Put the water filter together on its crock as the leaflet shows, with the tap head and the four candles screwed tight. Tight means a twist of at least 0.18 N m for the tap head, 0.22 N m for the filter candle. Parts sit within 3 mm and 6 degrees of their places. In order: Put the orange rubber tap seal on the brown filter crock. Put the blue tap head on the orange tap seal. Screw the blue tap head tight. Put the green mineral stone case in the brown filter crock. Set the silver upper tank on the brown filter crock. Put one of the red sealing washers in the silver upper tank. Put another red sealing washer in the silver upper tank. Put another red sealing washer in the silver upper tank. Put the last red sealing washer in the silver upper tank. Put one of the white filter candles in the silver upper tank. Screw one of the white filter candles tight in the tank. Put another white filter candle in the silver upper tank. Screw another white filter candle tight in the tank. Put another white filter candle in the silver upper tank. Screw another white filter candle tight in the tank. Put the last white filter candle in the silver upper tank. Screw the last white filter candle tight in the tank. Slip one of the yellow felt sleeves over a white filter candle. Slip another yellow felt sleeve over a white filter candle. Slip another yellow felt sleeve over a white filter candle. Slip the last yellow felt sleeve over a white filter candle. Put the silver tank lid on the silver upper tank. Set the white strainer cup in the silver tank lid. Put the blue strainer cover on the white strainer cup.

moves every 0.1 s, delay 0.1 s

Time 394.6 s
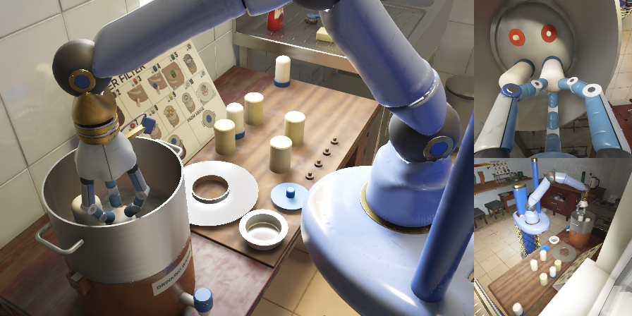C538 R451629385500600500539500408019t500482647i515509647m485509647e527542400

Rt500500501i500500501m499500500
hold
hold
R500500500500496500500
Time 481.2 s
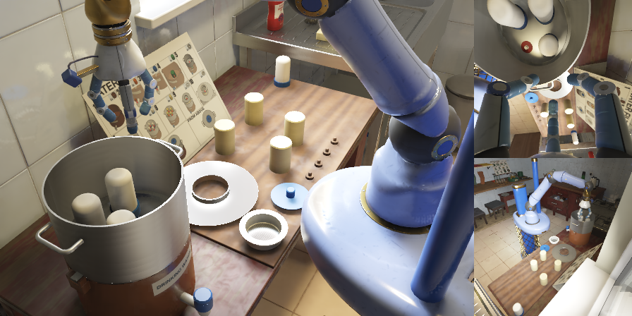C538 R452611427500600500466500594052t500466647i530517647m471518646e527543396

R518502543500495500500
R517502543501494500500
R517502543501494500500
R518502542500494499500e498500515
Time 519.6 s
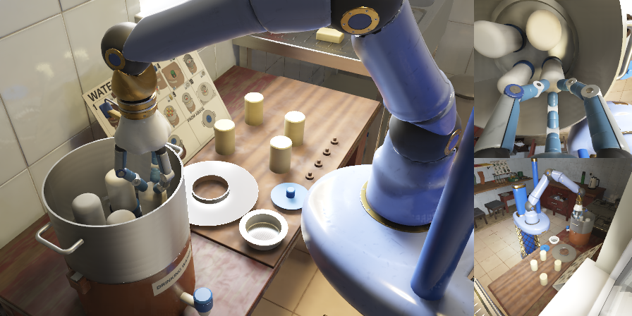C538 R461631402500600500594500535015t500485646i513508646m486507647e535541380

R499496499500498500500i500499500m500499500
R500497500500489500500t500501500m501502500
R500499500500477500500i501500500m501503500e501498503
R500500501500464500500m501503500
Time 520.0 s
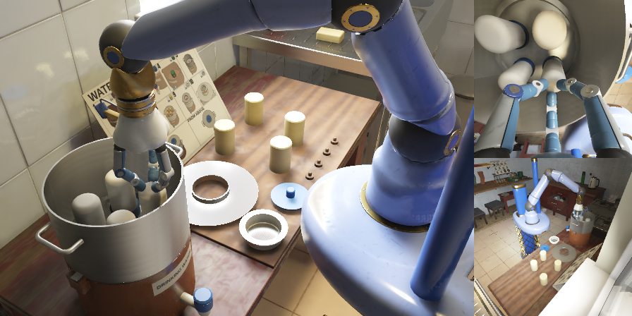C538 R461630402500600500589500546015t500484647i513508646m486506646e535541381

R500500500500453500500
R500499500499449500500
R501499500499448500500
R500499500500448500500
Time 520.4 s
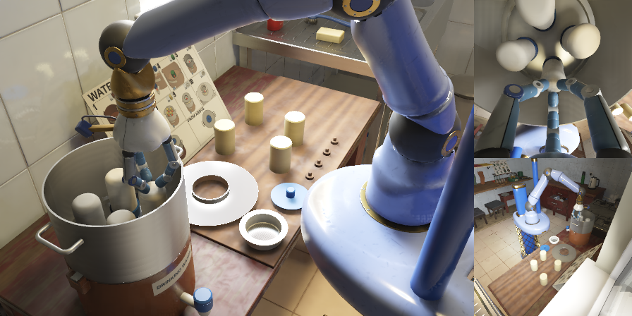C538 R461630402501600500538500593015t500484647i513508646m487508646e536539385

R500500500500448500500
R500500500499448500500
R500500500499448500500e500498508
R499500500500449500500
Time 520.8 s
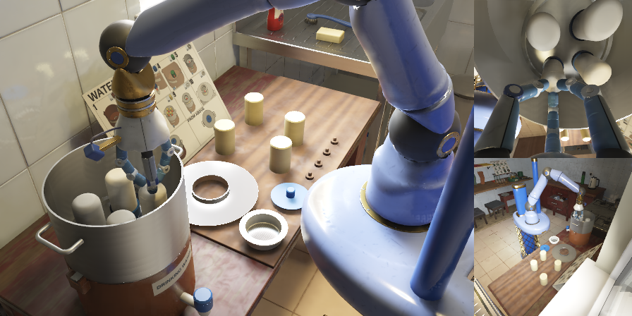C538 R462630401501600500460500592015t500484647i513508646m487508646e536537391

R499500500500448500500
R500499500499448500500
R501499500499447500500
R501500500500448500500
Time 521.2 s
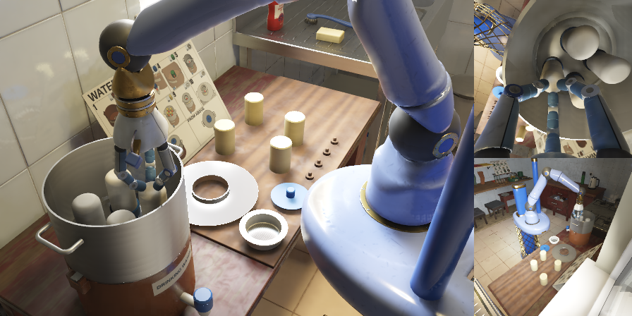C538 R462630401501600500407501536015t500484647i513508646m487508646e536536395

R500500500500448500500
R500500500500448500500
R501500500500447500500
R500500500500448500500e499500505
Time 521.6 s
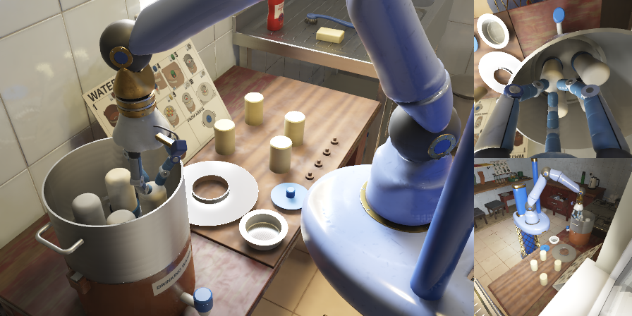C538 R462630402500600500409500458015t500484647i513508646m487508646e536535400

R499499500500448500500
R500500500500448499500
R501500501500448499500
R500500500500448500500
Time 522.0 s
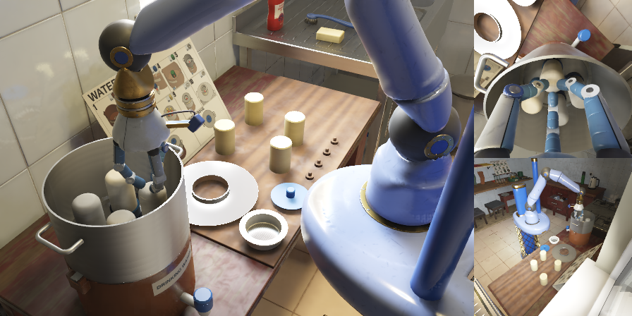C538 R462630402501600501466501406015t500484647i513508646m487508646e536535403

R500500500500447500500
R501500500500448500500
R501500500499448500500
R501499500499448500500e501500506
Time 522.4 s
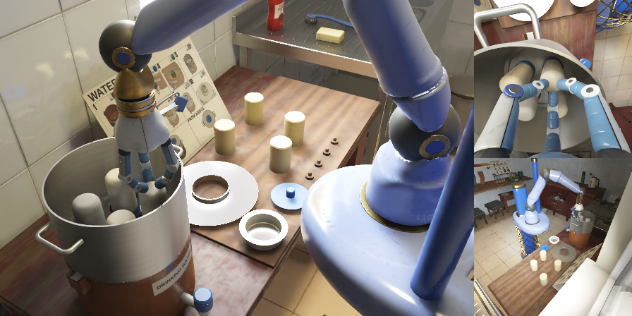C538 R462630402500600501544500410015t500484647i513508646m487508646e536535407

R500499500500450500500e500500504
R500500500500459500500
R500500500500470500500
R500500501500484500500
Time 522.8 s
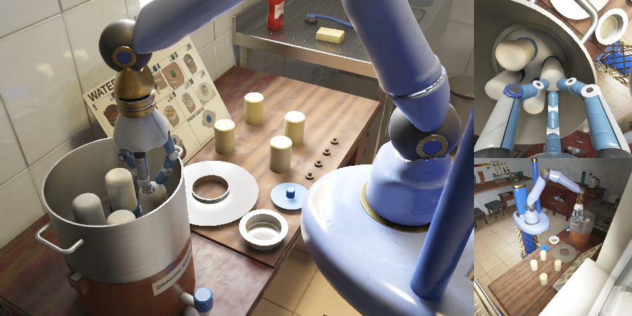C538 R461630402500600500590500457015t500484647i513508646m487508646e536535409

hold
hold
R501503500
R501506500
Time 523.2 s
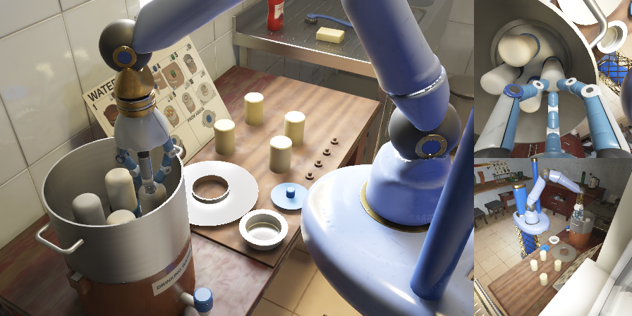C538 R461630402500600500594500466015t500484647i513508646m487508646e536535410

R500507500
R500505500500502500500
R500506500500511500500
R500505500500523500500i500500501m499500501
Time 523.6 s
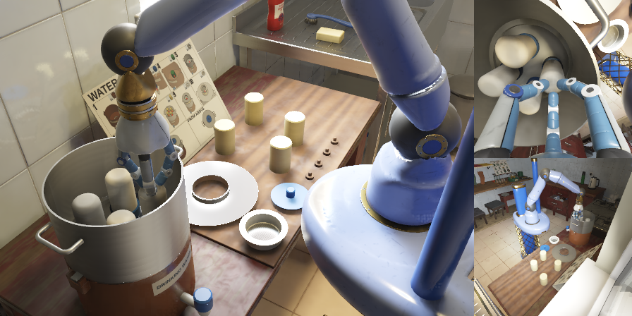C538 R462631402500600500593500462016t500484646i514508646m487508646e535535410

R500505500500537500500
R500505501500547500500
R500505501500552499500
R499504500500554499500
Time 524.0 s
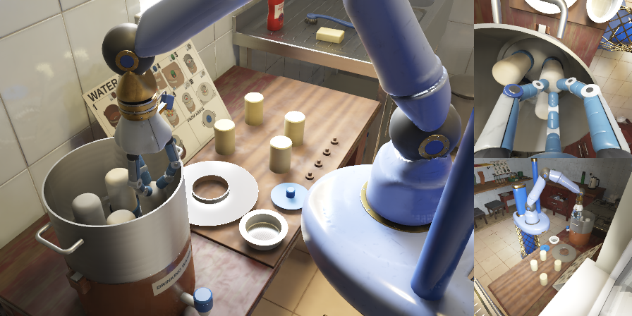C538 R462631402499600500557501418015t500484647i514507646m487508646e536535408

R499504500500553500500m499499501e499501488
R500505501500553500500
R500505501500553500500i500502501m498499501
R500505501500554499500i501502501m498499501
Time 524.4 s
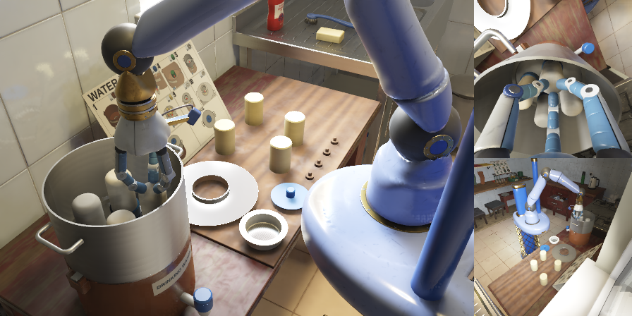C538 R462631402500600500481500402015t500484647i513507646m487509646e536535404

R501505501500554499500
R501505501501554499500i501502501m498498501
R501505501501553499500
R501505500500553499500e498503488
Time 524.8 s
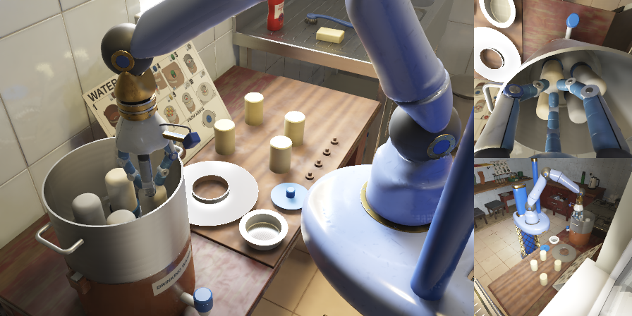C538 R462631402500600500416500446016t500484647i513508646m486509646e536535401

R501505500500552499500m498497501e498503487
R501505500500552499500i502502501
R501505500500553500500m498496501
R501505500500554500500
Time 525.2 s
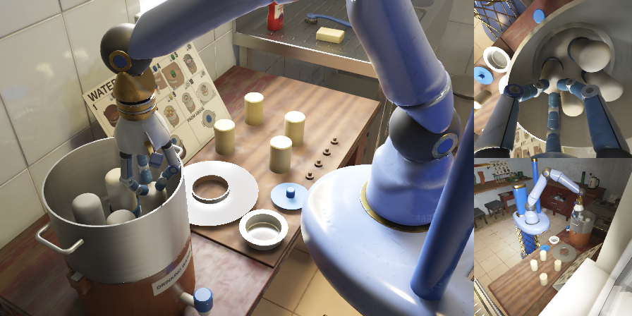C538 R462631401500600500402500522016t500484647i513508646m486509646e536536396

R501505500500552499500
R501505500500553499500i502501501
R501505499500553499500m497496502e498505486
R501505499500553500500e498505485
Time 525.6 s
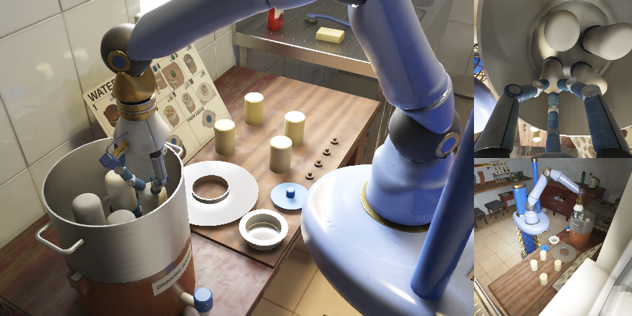C538 R461631402500600500447500585016t500484647i514508646m487509646e536537392

R501505499500553500500e498505486
R500505498499553500500e498505486
R500505498499553500500i500501501
R500505498500553500500m495497501
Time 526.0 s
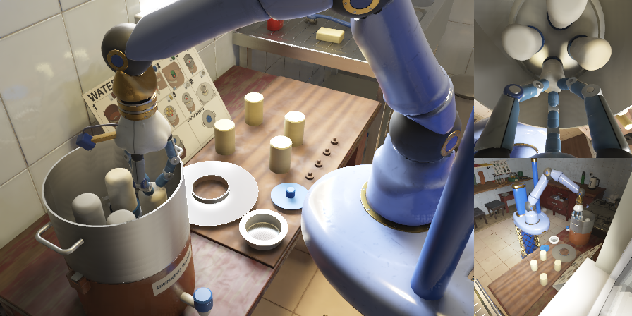C538 R461631402500600500523500597016t500484647i515508647m488508647e535539386

R500505498500554500500i500501501
R500505498500551500500
R500505498500542500500
R499505499500530500500i500501501
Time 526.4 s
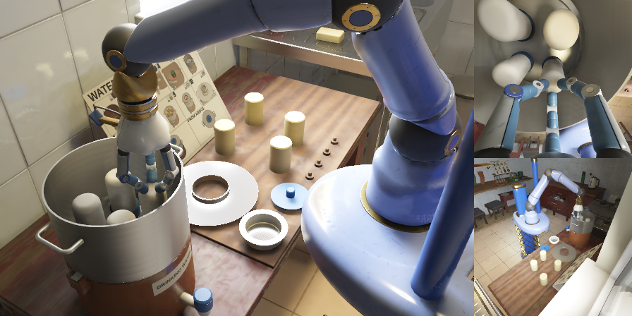C538 R461631402500600500584500554016t500484647i515508647m485506647e535541381

R499505499500517500500m497499501
hold
Ri499501501m497500501
Rm498500501
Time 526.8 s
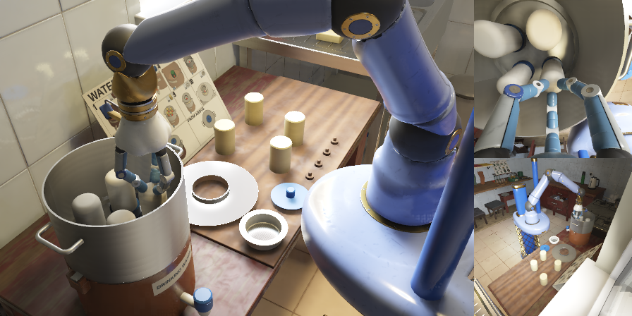C538 R461631402500600500594500535016t500484647i514508647m485506647e535542378

R500504499m498501501
R499502499
R499500499m499501501
R500498499m499501501
R500497500499498500500m501501500
R500497501499489500500i500500499m502501499
